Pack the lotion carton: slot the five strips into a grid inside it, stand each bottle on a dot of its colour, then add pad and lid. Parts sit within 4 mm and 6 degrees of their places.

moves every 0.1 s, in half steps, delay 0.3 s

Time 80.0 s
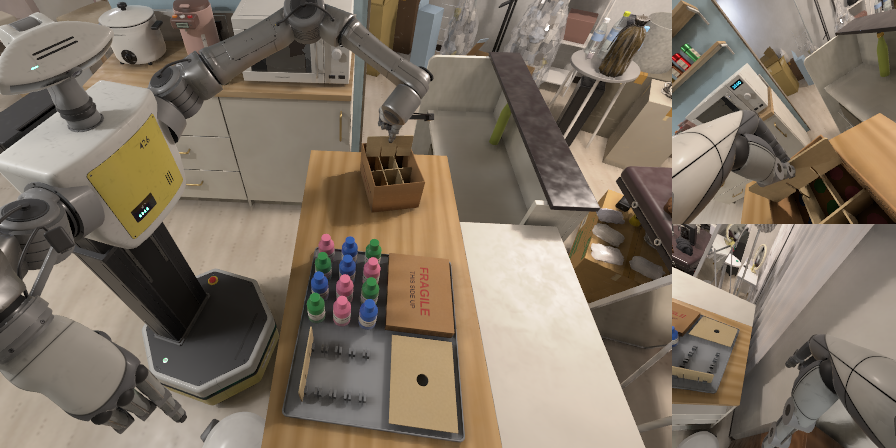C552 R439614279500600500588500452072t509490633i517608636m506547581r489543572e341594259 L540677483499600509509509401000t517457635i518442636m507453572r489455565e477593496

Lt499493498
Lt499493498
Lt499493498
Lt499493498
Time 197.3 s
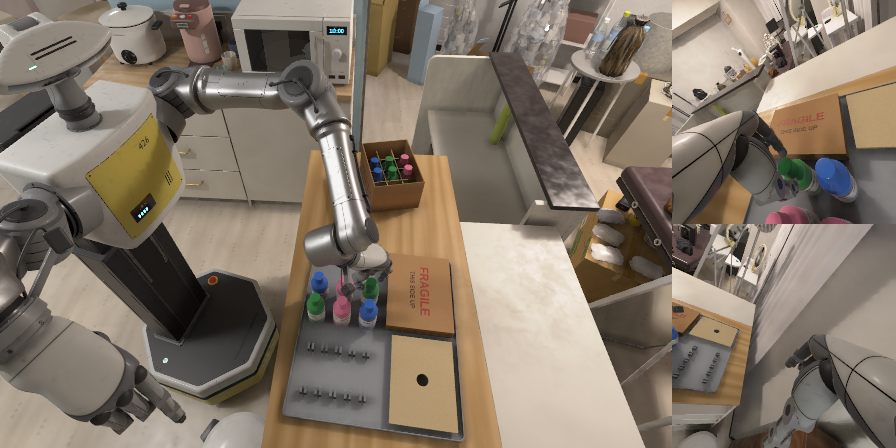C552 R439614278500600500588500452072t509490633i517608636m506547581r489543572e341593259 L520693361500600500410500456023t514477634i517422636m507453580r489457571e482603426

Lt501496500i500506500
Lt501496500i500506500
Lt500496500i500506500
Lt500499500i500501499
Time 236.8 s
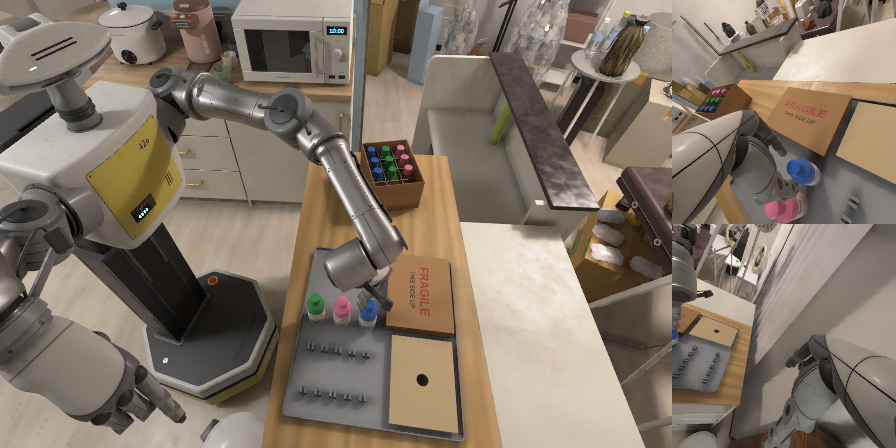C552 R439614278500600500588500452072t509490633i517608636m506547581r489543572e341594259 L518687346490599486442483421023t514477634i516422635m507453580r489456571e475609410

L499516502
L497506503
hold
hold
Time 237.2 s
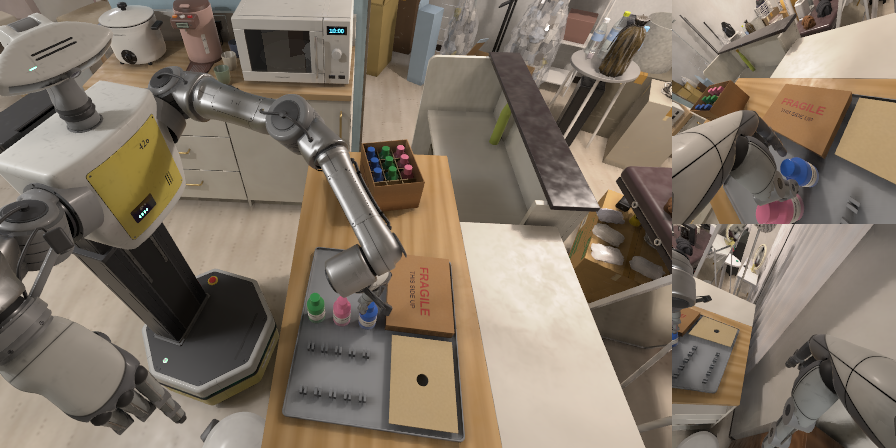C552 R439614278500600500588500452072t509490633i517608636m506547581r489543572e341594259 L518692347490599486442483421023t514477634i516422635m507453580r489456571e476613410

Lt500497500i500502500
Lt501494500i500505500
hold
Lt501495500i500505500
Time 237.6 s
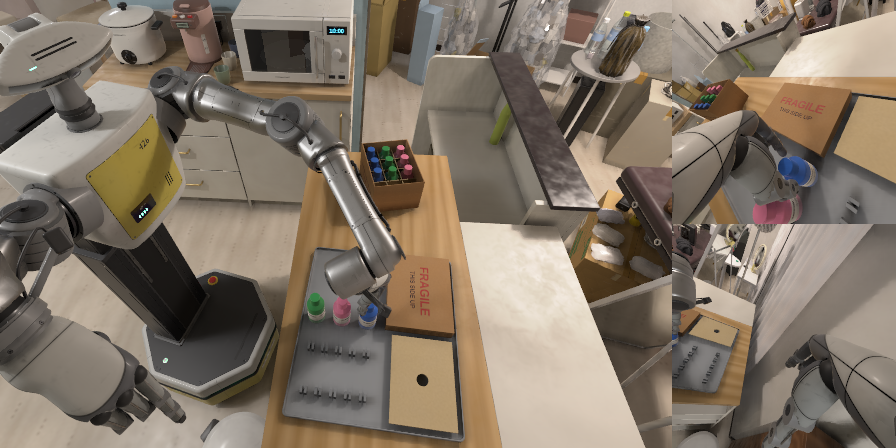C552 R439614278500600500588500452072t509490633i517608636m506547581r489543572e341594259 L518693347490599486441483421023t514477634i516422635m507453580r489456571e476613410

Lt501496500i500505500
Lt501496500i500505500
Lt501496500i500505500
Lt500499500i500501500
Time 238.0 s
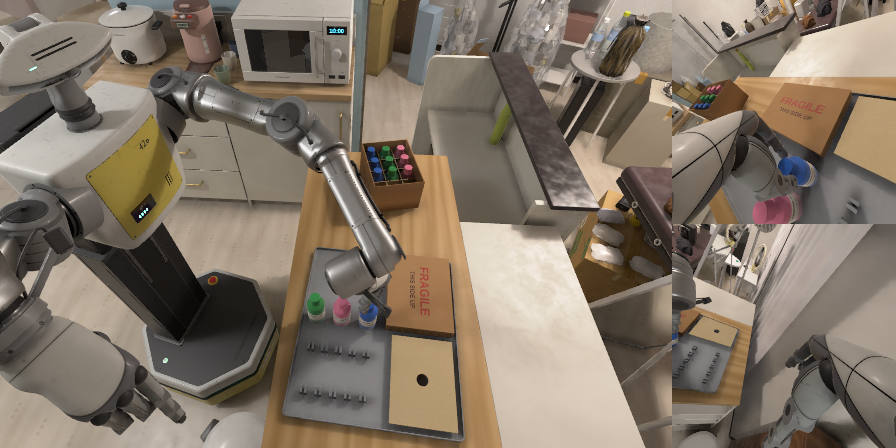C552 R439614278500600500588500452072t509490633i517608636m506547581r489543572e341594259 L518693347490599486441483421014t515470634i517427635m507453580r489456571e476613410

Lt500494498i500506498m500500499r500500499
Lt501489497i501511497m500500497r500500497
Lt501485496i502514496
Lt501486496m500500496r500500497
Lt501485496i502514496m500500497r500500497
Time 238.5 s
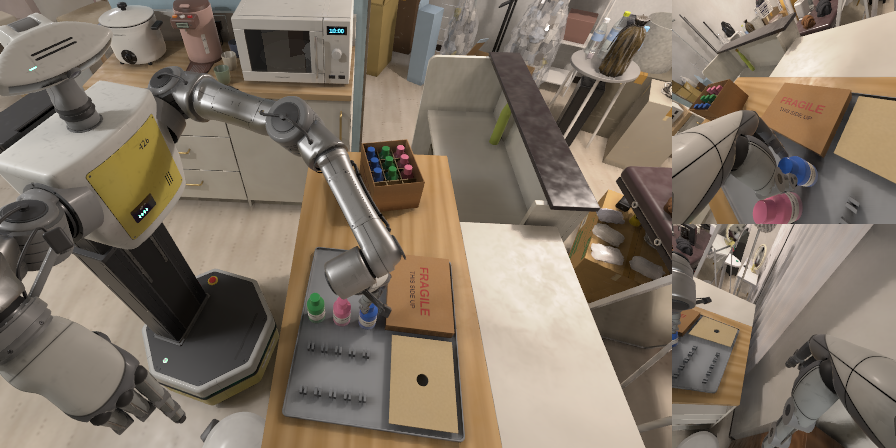C552 R439614278500600500588500452072t509490633i517608636m506547581r489543572e341594259 L518693347490599486441483421011t515469635i517429636m507453580r489456571e476613410

Lt501485496m500500497r500500497
Lt501486496m500500497r500500497
L499496504t501486496m500500497r500499497
L499484504t501486496m500500497r500499497
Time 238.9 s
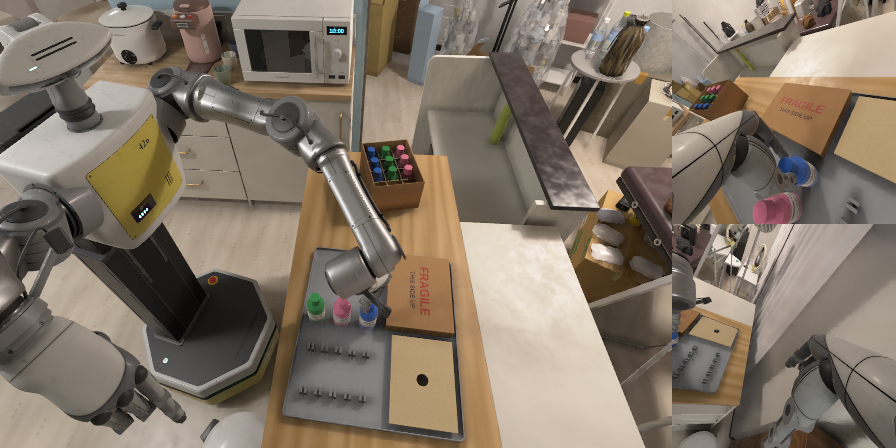C552 R439614278500600500588500452072t509490633i517608636m506547581r489543572e341594259 L518693347490599486442483421009t516468634i517431635m507453576r489456567e476613410

L499468502t501486496m500500497r500499497
L497440503t501486496m500500497
L497416503t501486496m500499497r500499498
L497398505t501486496
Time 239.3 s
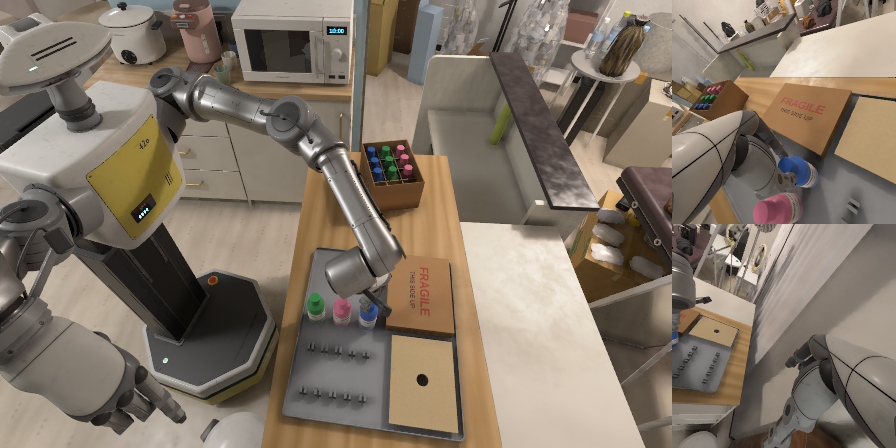C552 R439614278500600500588500452072t509490633i517608636m506547581r489543572e341594259 L518693347490599487441483421009t516467634i516431635m507453573r489456564e476613410

L499396513t500486496m500499498r500498499
L502408537t500486496e498442528
L506426565t500486496
L511456590t500486496
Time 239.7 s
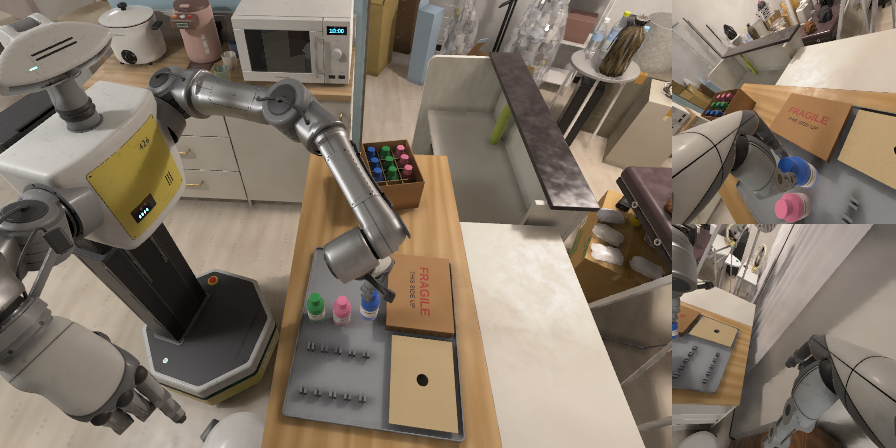C552 R439614278500600500588500452072t509490633i517608636m506547581r489543572e341594259 L518676347491599486441483421010t516467634i516431635m507452569r489454561e475603412

L513482604t500486496
L513498611t500486496
L513500611t500486496
L513500611t500486496
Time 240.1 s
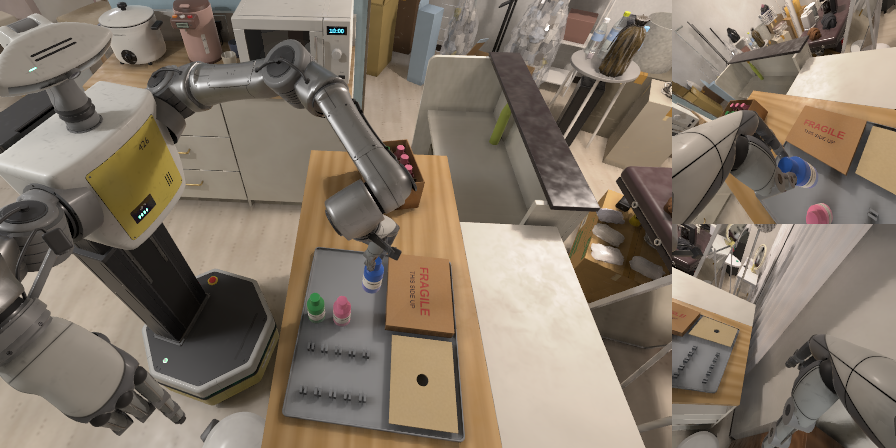C552 R439614278500600500588500452072t509490633i517608636m506547581r489543572e341594259 L519661356491599486441483421010t516467634i516431635m507452567r489453560e477590425

L510500609t500486496
L510500609t500486496
L513500611t500486496e497490584
L513500611t500486496e493492583
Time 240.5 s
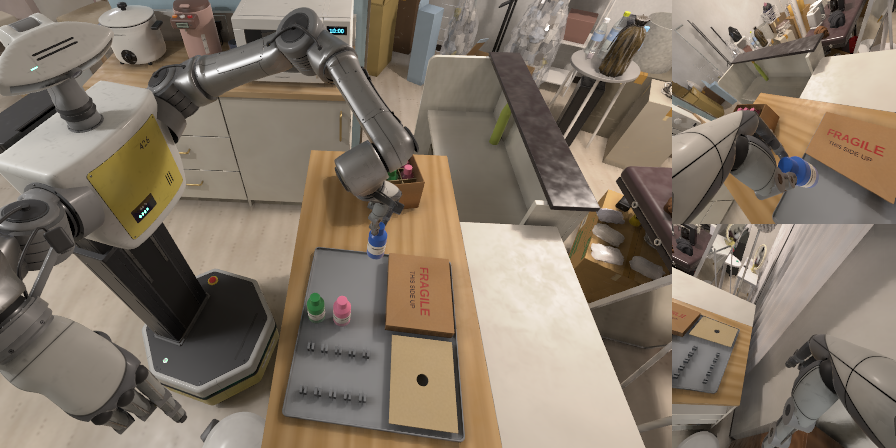C552 R439614278500600500588500452072t509490633i517608636m506547581r489543572e341594259 L523660382491599486441483421010t516467634i516431635m507452567r489453560e481585447

L512498609t500486496e488496582
L512500609t500486496
L512498607t500486496
L512498609t500486496
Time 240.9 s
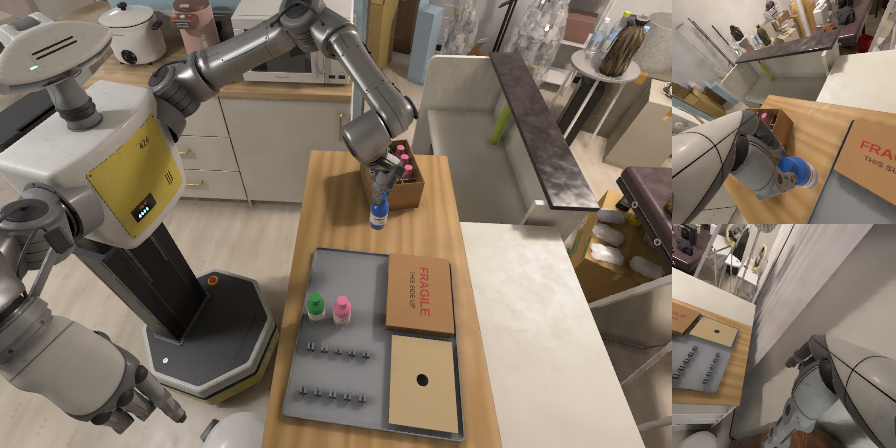C552 R439614278500600500588500452072t509490633i517608636m506547581r489543572e341594259 L526661406491599486441483421010t516467634i516431635m507452567r489453560e480582468

L512500607t500486496
L510500601t500486496
L509498591t500486496e476502555
L507498567t500486496
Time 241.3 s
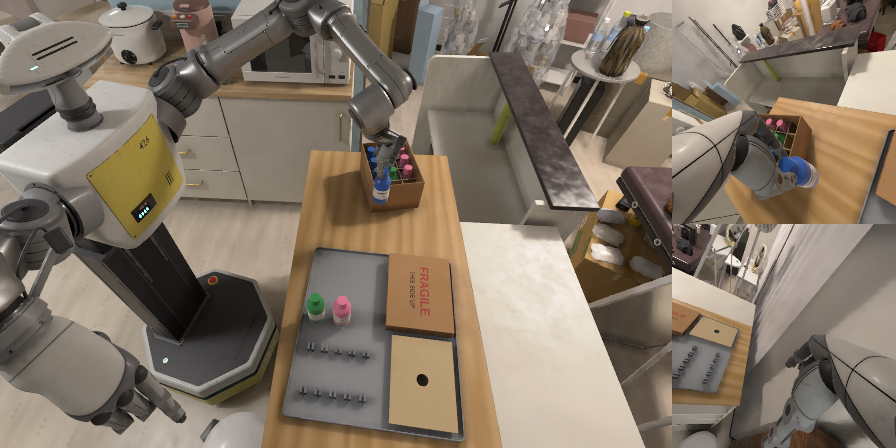C552 R439614278500600500588500452072t509490633i517608636m506547581r489543572e341594259 L529661426490599486441483421010t516467634i516431635m507452567r489453560e476582487

L503498541t499486496
L501498518t499486496
Lt499486496
Lt499486496
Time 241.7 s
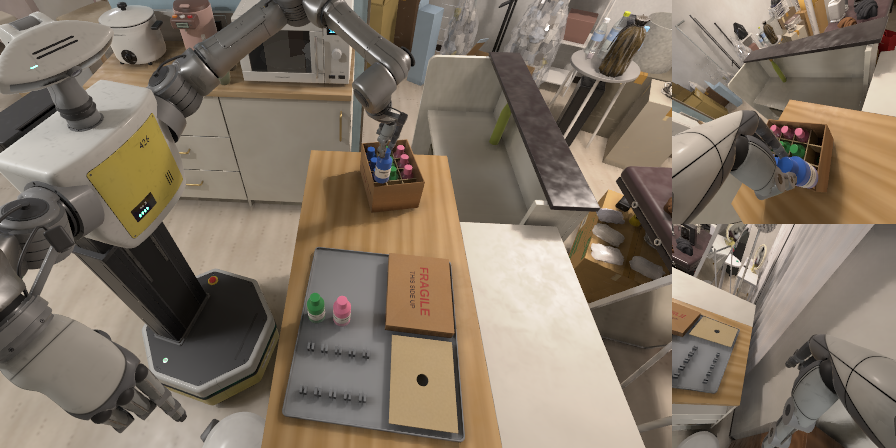C552 R439614279500600500588500452072t509490633i517608636m506547581r489543572e341594259 L532661448490599486441483421010t516467634i516431635m507452567r489453560e470583501

Lt499486496
Lt499486496
Lt499486496
Lt499486496
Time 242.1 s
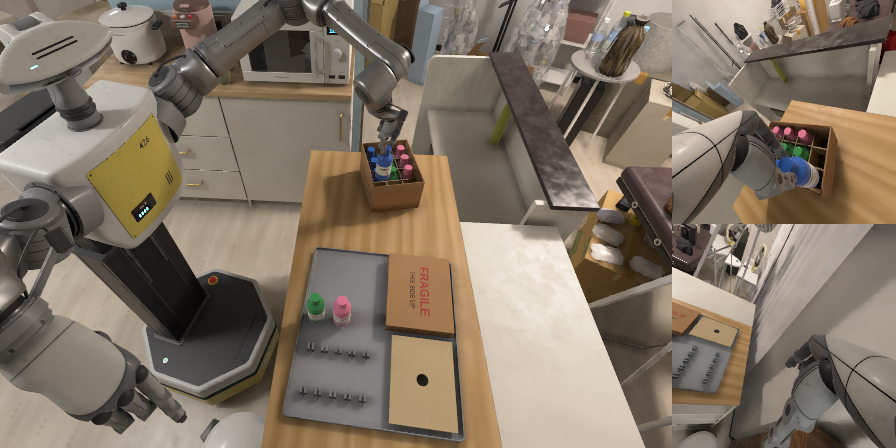C552 R439614278500600500588500452072t509490633i517608636m506547581r489543572e341594259 L533661450490599486441483421010t516467634i516431635m507452567r489453560e469583502

L496498501t499486496
Lt499486496
Lt499486496
Lt499486496
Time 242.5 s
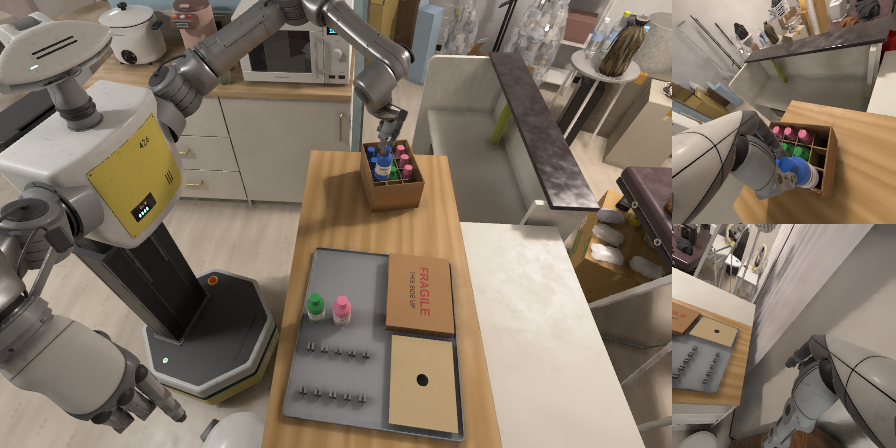C552 R439614279500600500588500452072t509490633i517608636m506547581r489543572e341594259 L533661450490599486442483421010t516467634i516431635m507452567r489453560e469583502

Lt499486496
L498504501502500499500t499486496
L495514497506500498500t499486496
L493530498t499486496
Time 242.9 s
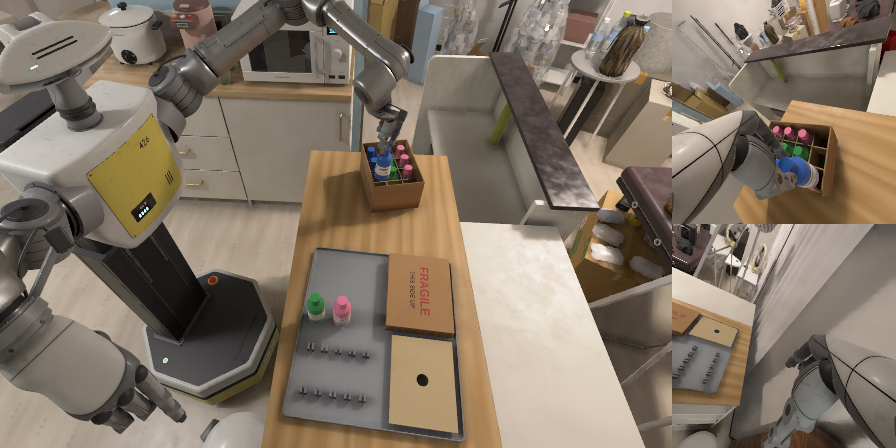C552 R439614279500600500588500452072t509490633i517608636m506547581r489543572e341594259 L532661450490599486441483421010t516467634i516431635m507452567r489453560e469583502

L496550499501500498500t499486496i503515496
L496558501t499486496
L497554503t498486496
L497556503t499486496
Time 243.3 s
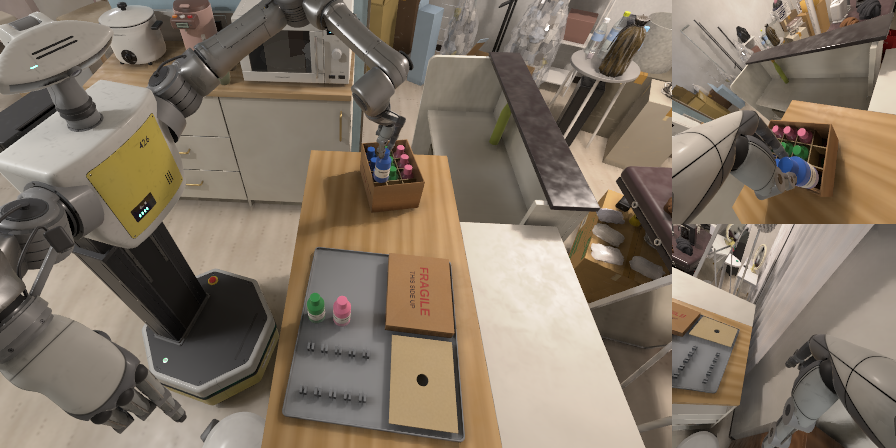C552 R439614278500600500588500452072t509490633i517608636m506547581r489543572e341594259 L532665449491599489441486420010t516467634i516431635m507452567r489453560e471584501

L499568502t498486496
L499570502t498486496
L499560502t498486496e518526482
L499544502t498486496
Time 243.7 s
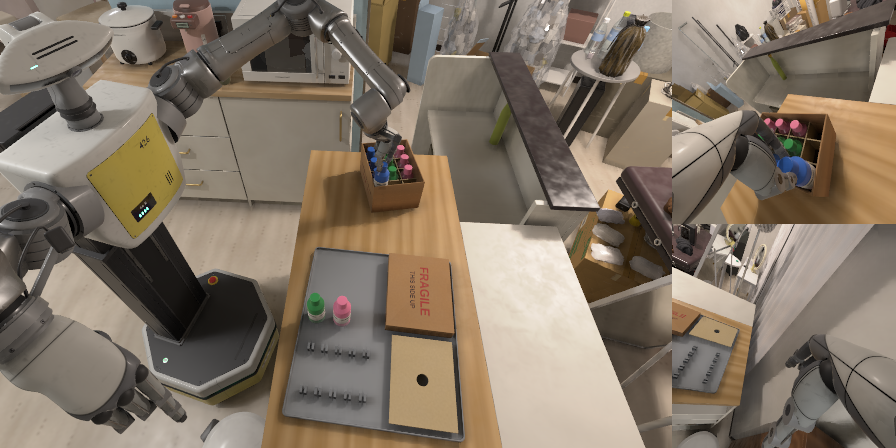C552 R439614279500600500588500452072t509490633i517608636m506547581r489543572e341594259 L532678450492599489441486420010t516467634i517431636m507452567r489453560e474590500

L497528503t499486496
L496514501t499493498i500507498
L498504501t500501500i500501500
Li500499500
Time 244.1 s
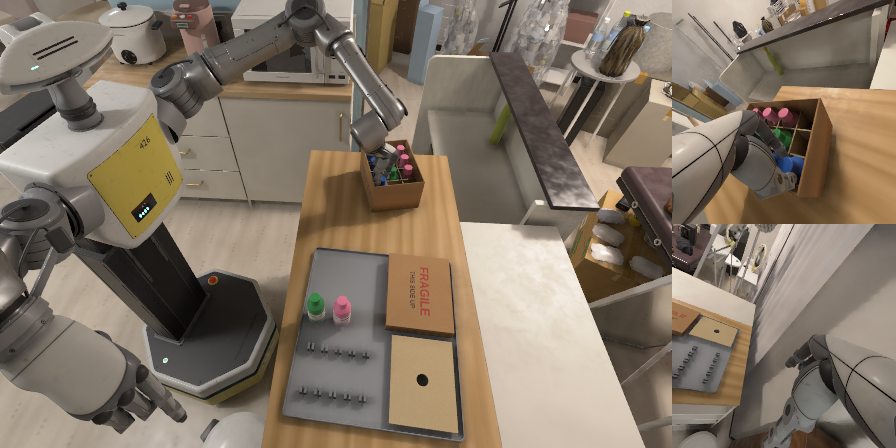C552 R439614278500600500588500452072t509490633i517608636m506547581r489543572e341594259 L532692450491599489441486420010t516467634i517431636m507452567r489453560e477595497

Lt500501500
Lt500501500i500499500
Lt500502500
Lt499504500i500497500
Lt499505500i500497500
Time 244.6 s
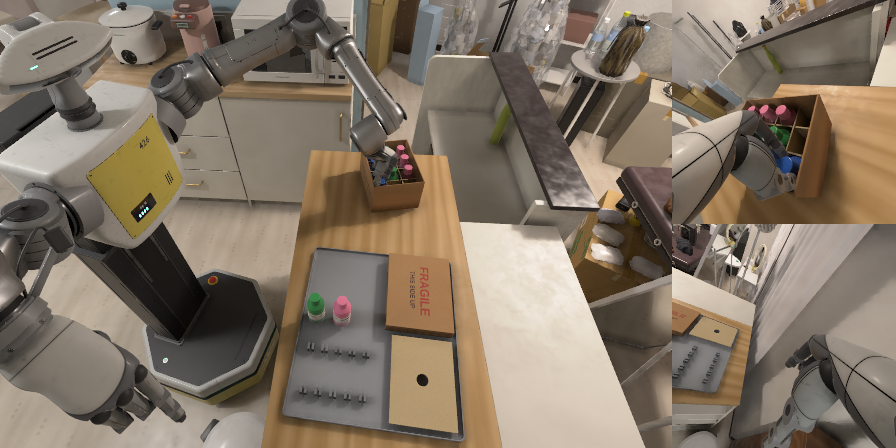C552 R439614279500600500588500452072t509490633i517608636m506547581r489543572e341594259 L532694450492599489441486420012t515468634i517429636m507452567r489453560e478597497

Lt499506500
hold
Lt499507501
hold
Lt499507501
Lt499507501
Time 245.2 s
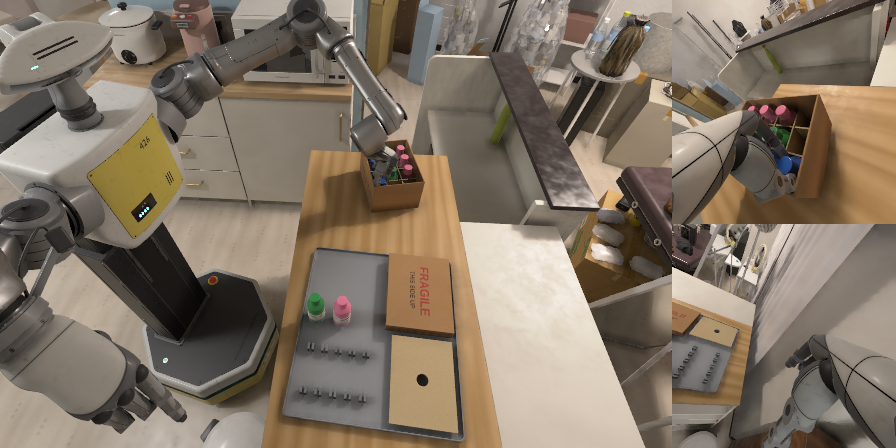C552 R439614279500600500588500452072t509490633i517608636m506547581r489543572e341594259 L532694450492599489441486420015t515469633i517425636m507452567r489453560e478597497

Lt499508501
L496492499
L496480499
L495456497t499507501
L493430491
L487434468t499506500i500497499m500501505r500502504
L477460434501500496500t500501500m500501506r500503507
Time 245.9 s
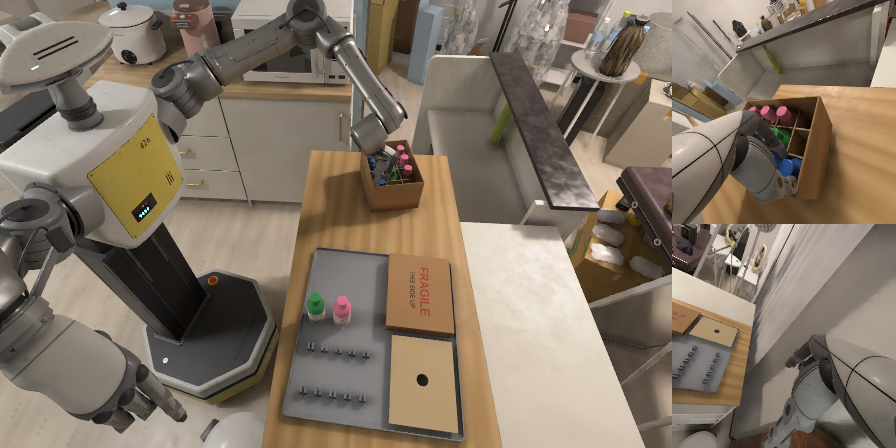C552 R439614279500600500588500452072t509490633i517608636m506547581r489543572e341594259 L532693450492599489441486420017t515472634i517425636m507452567r489453560e477596497

L472486408500500494500t500498500i499497500m500500506r500503507e522486433
L469500401500500494500m500500507r500501506
L468504401500500492500m500500506r500500504
L466504402500500492500m500501505r500500503
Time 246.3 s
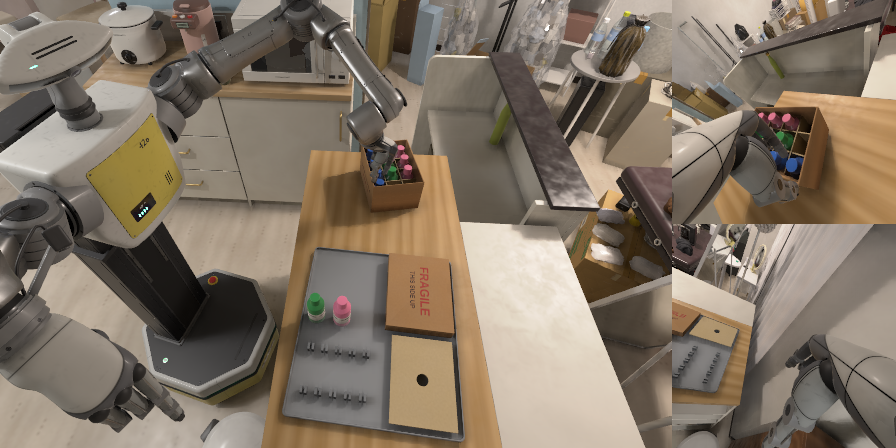C552 R439614279500600500588500452072t509490633i517608636m506547581r489543572e341594259 L529680442494599489441487420025t514479634i517423635m507453571r489455564e476590494

L466504404498500494500m500500502
L466506404498500494500m500500502
L466506404498500492500e510504405
L468504401500500492500
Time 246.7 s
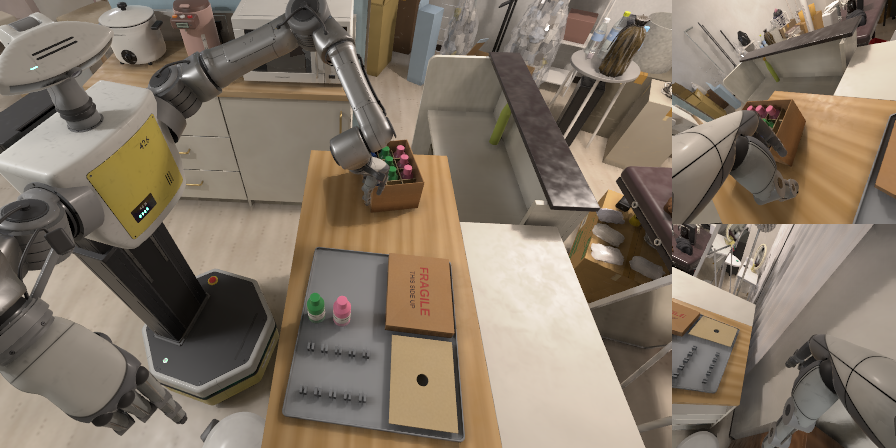C552 R439614278500600500588500452072t509490633i517608636m506547581r489543572e341594259 L523681420499599489441491420023t514477635i516422636m507453578r489456570e481589477

L468504403500500492500
L468504403498500494500
L467504406498500494500
L466506404498500492500
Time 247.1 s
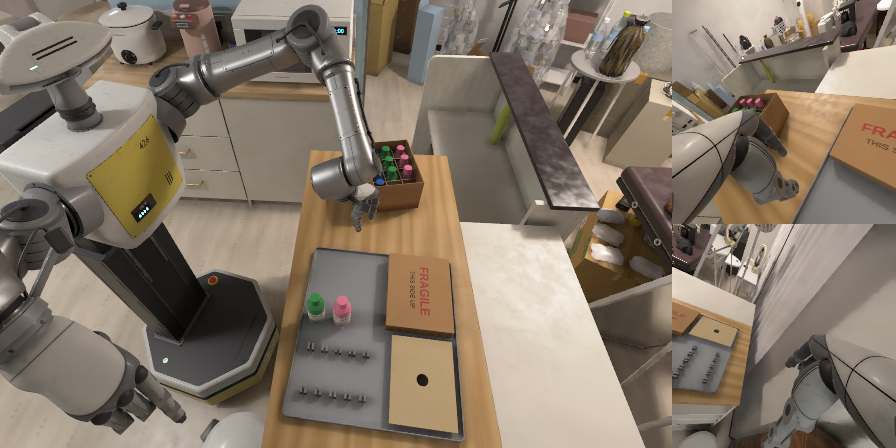C552 R439614278500600500588500452072t509490633i517608636m506547581r489543572e341594259 L516683398505599489440494420023t514477635i516422636m507453580r489456571e484590457

L468506403498500492500
L468504403498502492500
L467504407498502492500
L469504415498500492500
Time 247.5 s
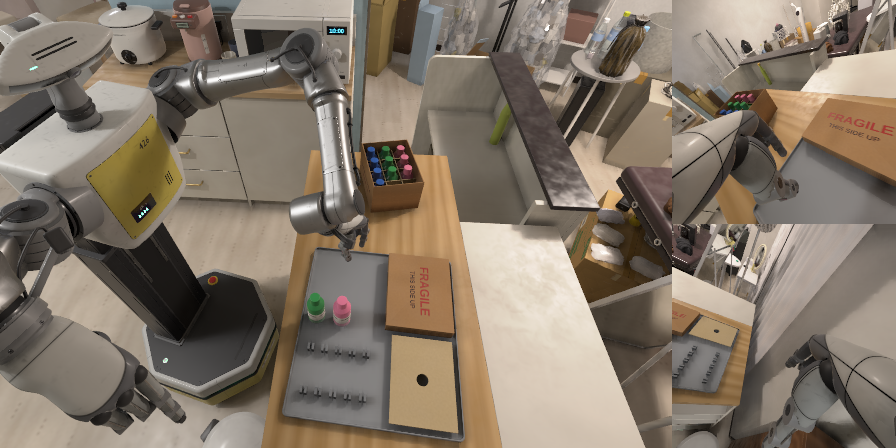C552 R439614278500600500588500452072t509490633i517608636m506547581r489543572e341594259 L509684376510599489440497420023t514477635i516422636m507453580r489456571e482593436

L476502432498500494500
L483500455499500496500
L491500477
hold
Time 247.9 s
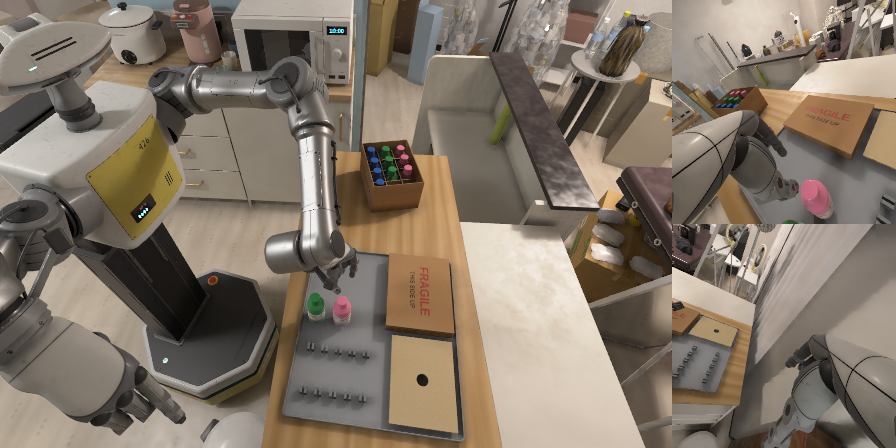C552 R439614278500600500588500452072t509490633i517608636m506547581r489543572e341594259 L502685355515598488440499420023t514477635i516422636m507453580r489456571e476598417

L499498502
hold
L499498502499500498500
hold
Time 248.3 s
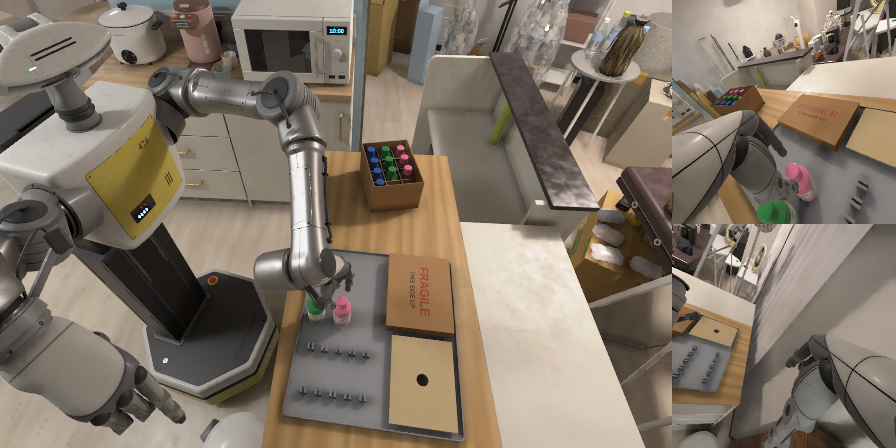C552 R439614278500600500588500452072t509490633i517608636m506547581r489543572e342594259 L500686348516598488440500420023t514477635i516422636m507453580r489456571e473600411

hold
L501504504
L504510505
L501520504
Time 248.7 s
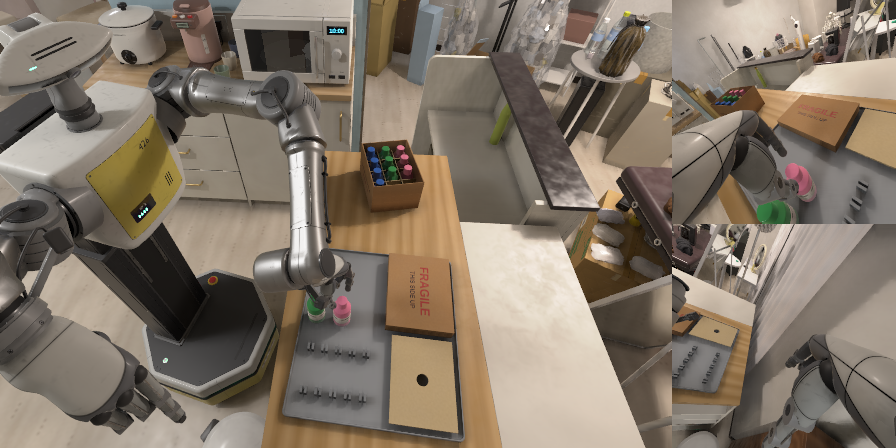C552 R439614278500600500588500452072t509490633i517608636m506547581r489543572e341594259 L500686348517598488440501420023t514477635i516422636m507453580r489456571e473600410

L501528504
L499526504
L499516504
L499506502
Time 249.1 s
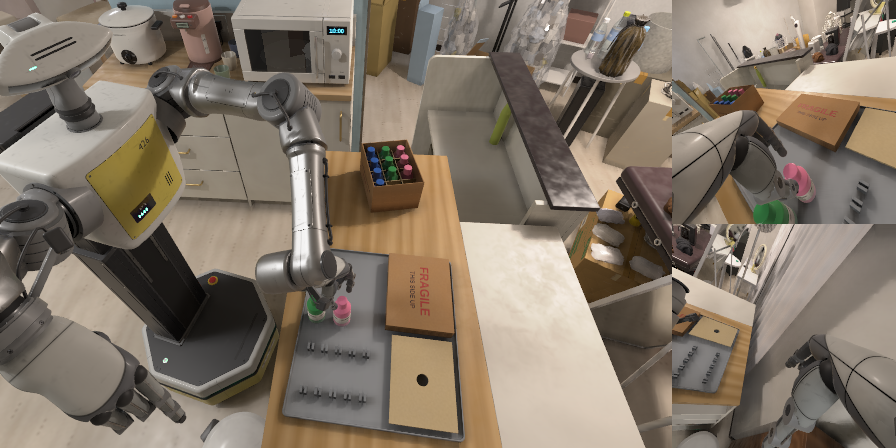C552 R439614278500600500588500452072t509490633i517608636m506547581r489543572e341594259 L501688348517598488440501420023t514477635i516422636m507453580r489456571e473602410

hold
hold
Lt501497500i500503500
Lt501493500i500506500
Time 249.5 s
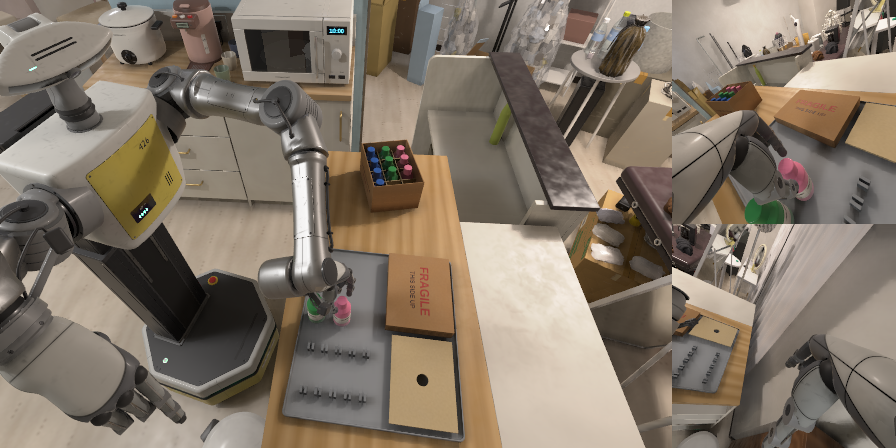C552 R439614278500600500588500452072t509490633i517608636m506547581r489543572e341594259 L501693348517598488440501420023t514477635i516422636m507453580r489456571e474605410

Li500507500
Lt501494500i500507500
Lt501495500i500507500
Lt501495500i501507500
Lt500498499i500504499
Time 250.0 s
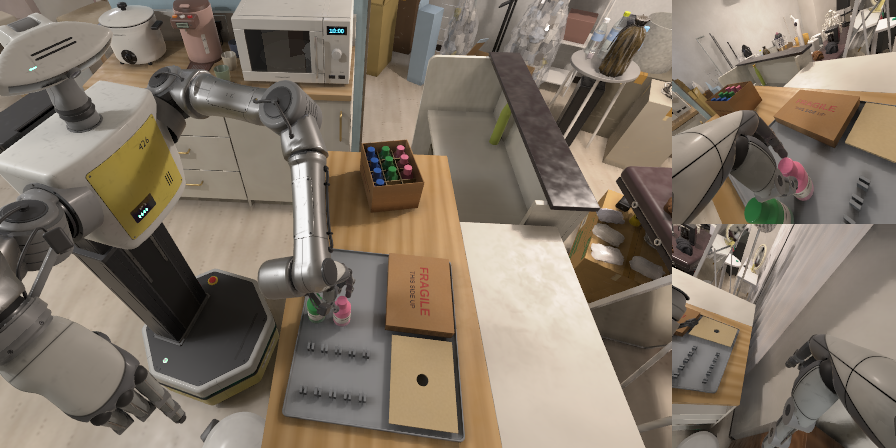C552 R439614278500600500588500452072t509490633i517608636m506547581r489543572e341594259 L501693348517598488440501420015t515471635i516426636m507453580r489456571e474605409

Lt500493498i501508497m500500499r500500499
Lt501487496i502513495m500500496r500500497
Lt501484495i502515495
Lt501484495i502514496r500500497
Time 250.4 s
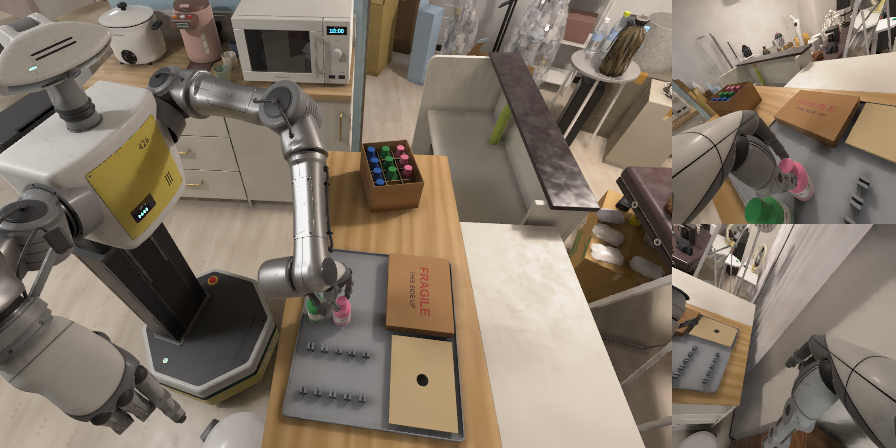C552 R439614278500600500588500452072t509490633i517608636m506547581r489543572e341594259 L501693348517598488440501420011t515469635i517431637m507453580r489456571e474605410

Lt501485496m500500497r500500497
Lt501485496m500500497r500500497
Lt501486496m500500497r500500497
Lt501485496m500500497r500499497
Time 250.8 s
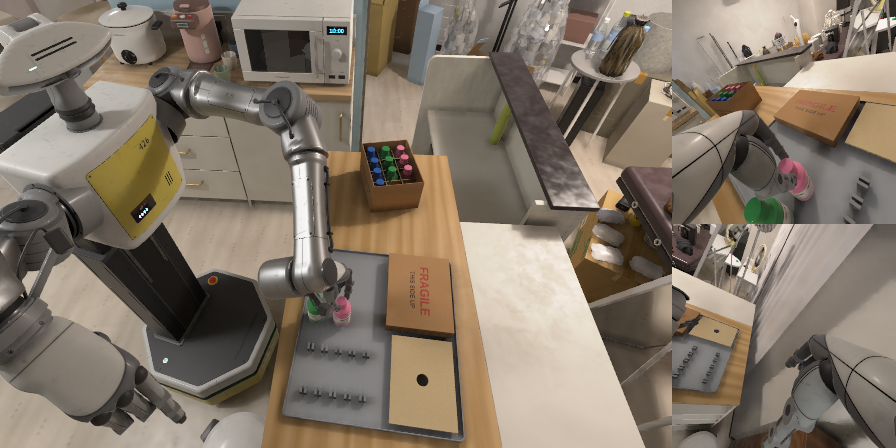C552 R439614278500600500588500452072t509490633i517608636m506547581r489543572e341594259 L501693348517598488440501420009t516468634i516432635m507453577r489456568e474605409

Lt501485496m500500497r500499497
Lt501485496m500500497r500499497
Lt501485496m500500497r500499498
L499496504t501485496m500500497r500499498
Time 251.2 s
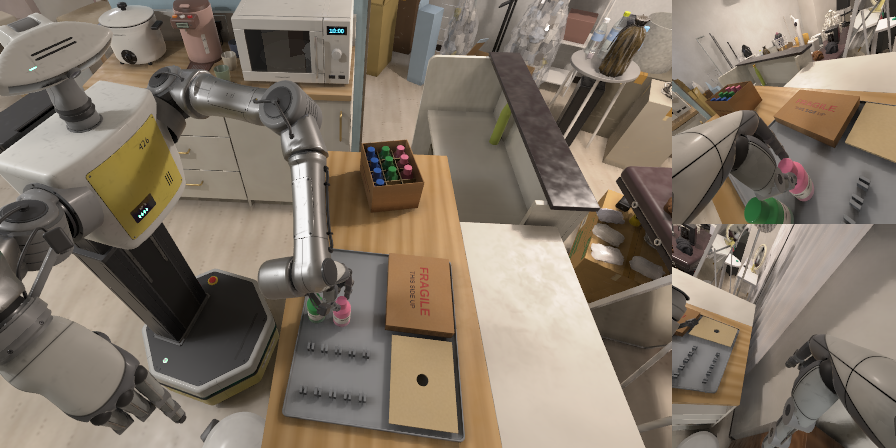C552 R439614278500600500588500452072t509490633i517608636m506547581r489543572e341594259 L501693348517598488440501420009t516468634i516432635m507453573r489456564e474605409

Lt501485496m500499498r500498499
Lt501485496m500499498
Lt501486496
Lt501486496
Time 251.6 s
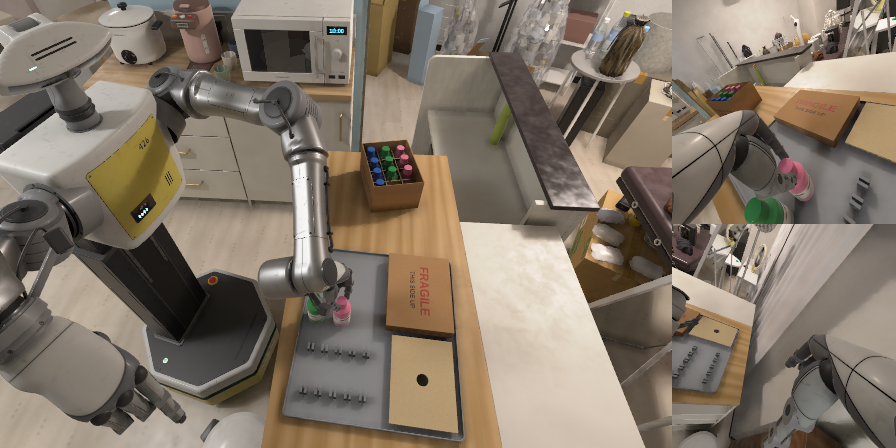C552 R439614278500600500588500452072t509490633i517608636m506547581r489543572e341594259 L501693348517598488440501420009t516468634i516432636m507453569r489455561e474605410

L497490503t501486496
L497478503t501485496
L499454504t501485496
L499424504t501485496
L497402505t501486496
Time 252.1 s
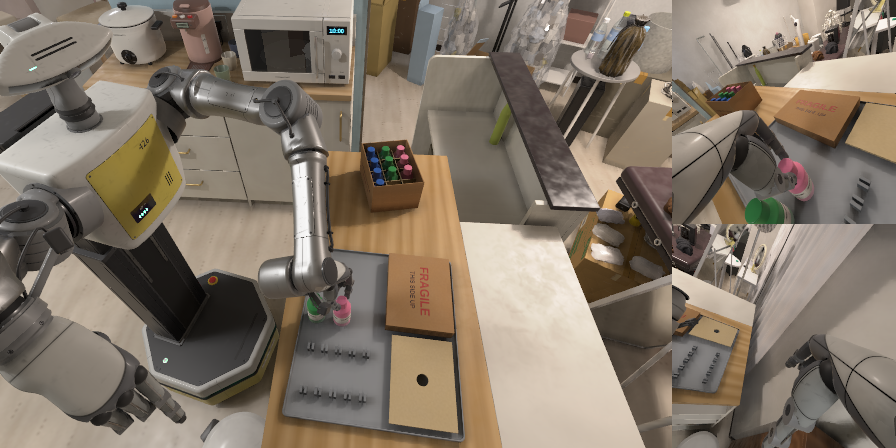C552 R439614278500600500588500452072t509490633i517608636m506547581r489543572e341594259 L501692348517598488440501420010t516468634i516432636m507452568r489453560e474604410

L500392506t501486496
L508402521t501486496
L522418548t501485496
L536444575t501485496e513458567
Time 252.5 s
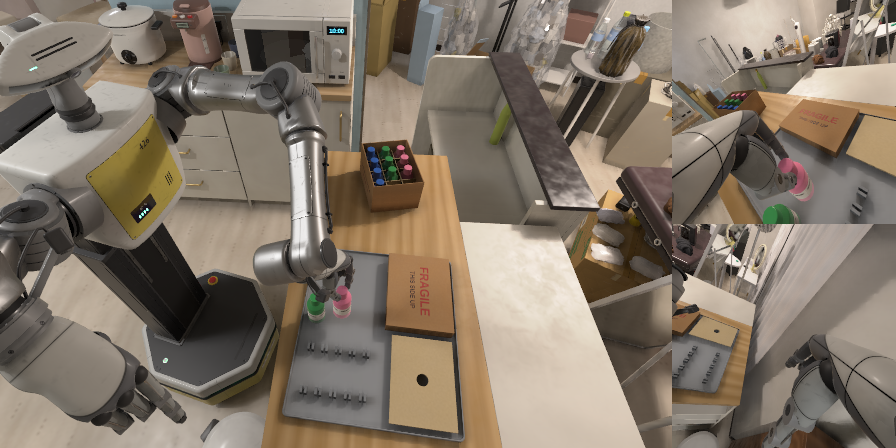C552 R439614278500600500588500452072t509490633i517608636m506547581r489543572e341594259 L501678349517598488440500420010t516468634i516432636m507452568r489453560e473595413

L545474593t501486496e518472578
L549494598t501486496
L549498598500500500500t501486496
L546498597t501486496
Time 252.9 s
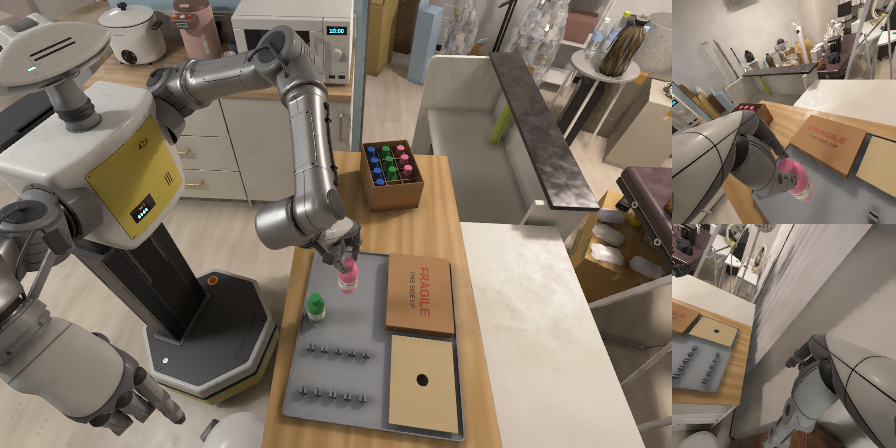C552 R439614278500600500588500452072t509490633i517608636m506547581r489543572e341594259 L505661355517598488440500420010t516468634i516432636m507452568r489453560e474583424

L545500599t501486496
L547498599t501486496
L549498598t500486496
L549498598t500486496
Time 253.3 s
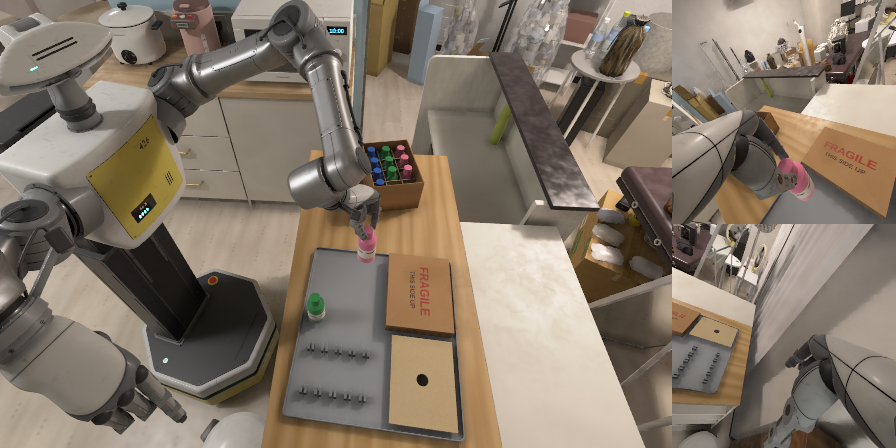C552 R439614278500600500588500452072t509490633i517608636m506547581r489543572e341594259 L517660379517598487440500420010t516468634i516432636m507452568r489453560e478581444

L547500599t500486496
L547498599t500486496e495502570
L547498599t500485496e492504567
L547498599t500486496e490508567
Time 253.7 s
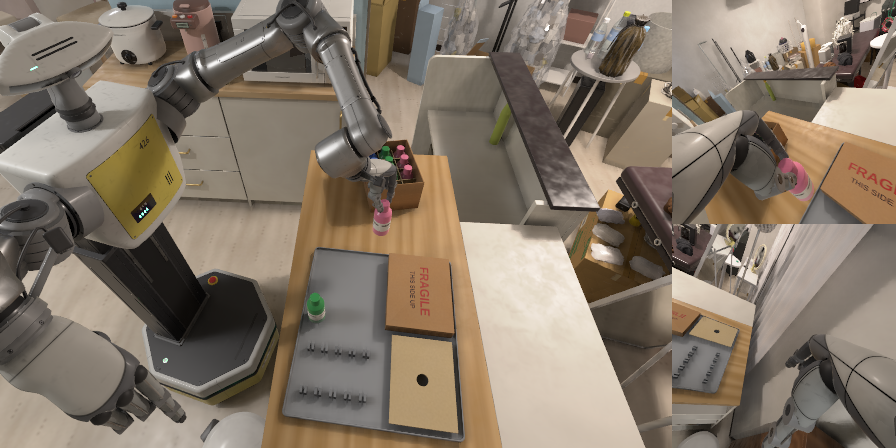C552 R439614278500600500588500452072t509490633i517608636m506547581r489543572e341594259 L528660400517598487440500420010t516468634i516432636m507452568r489453560e479581463

L548500601t500486496
L547498599t500486496
L549498598t500486496
L546498595t500486496
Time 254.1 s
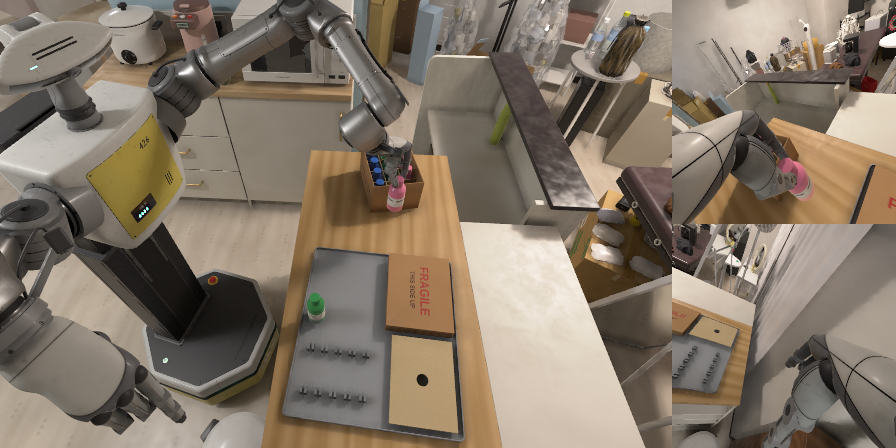C552 R439614278500600500588500452072t509490633i517608636m506547581r489543572e341594259 L540660421517598487440500420010t516468634i516432636m507452568r489453560e478582479

L542500590t500486496
L534498574t500486496
L523498550t500486496
L512498526t500486496
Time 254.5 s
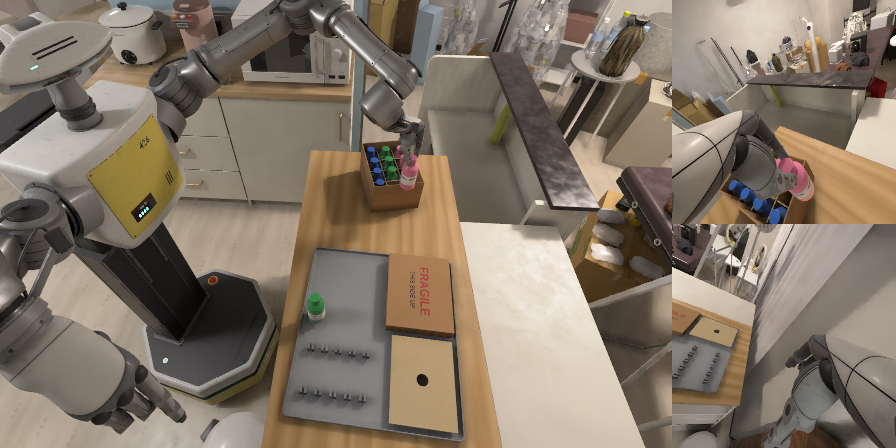C552 R439614278500600500588500452072t509490633i517608636m506547581r489543572e341594259 L551661442516598487440500420010t516468634i516432636m507452568r489453560e475585493

L503496510t500486496
Lt500486496
Lt500486496
Lt500486496
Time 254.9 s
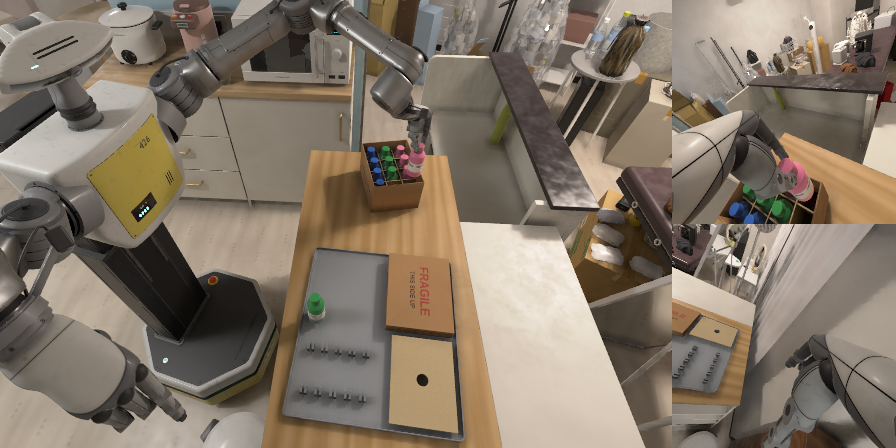C552 R439614279500600500588500452072t509490633i517608636m506547581r489543572e341594259 L557661454517598487440500420010t516468634i516432636m507452568r489453560e473587498

Lt500486496
Lt500486496
L498498499t500486496
Lt500486496
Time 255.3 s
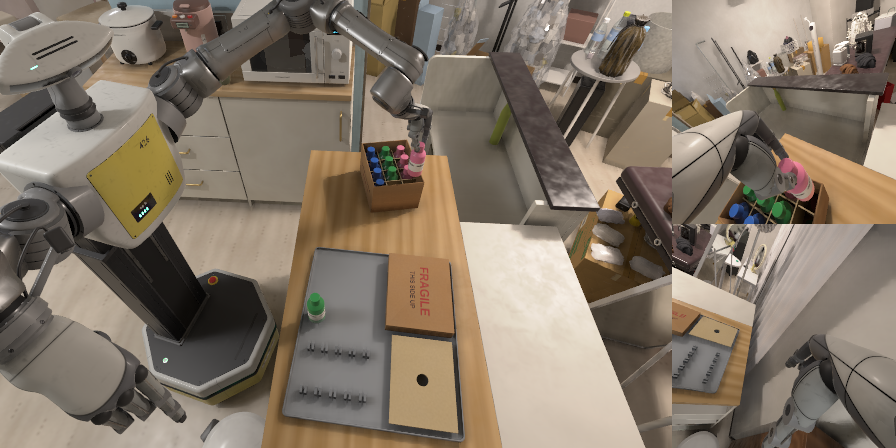C552 R439614279500600500588500452072t509490633i517608636m506547581r489543572e341594259 L557661454517598488440500420010t516468634i516432636m507452568r489453560e473587499

L496498501t500486496
Lt500486496
Lt500486496
L499500502t500486496
